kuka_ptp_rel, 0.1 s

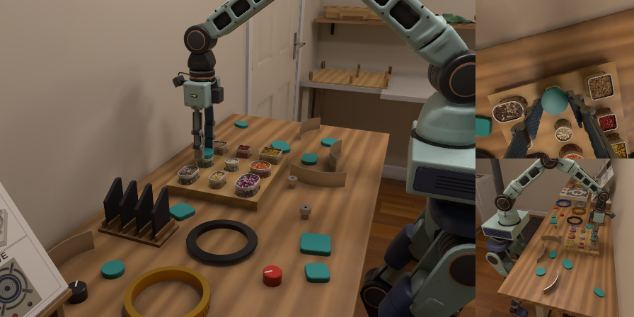R joints -14 45 -6 81 5 54 6, 603 98 77, 0 0 -100, 1 -100 0, 50. Torso joints 406. Base. Camera 149 1008 496, 33 -85 -41, -93 -37 0

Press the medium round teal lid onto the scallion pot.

GRIP(40.2)
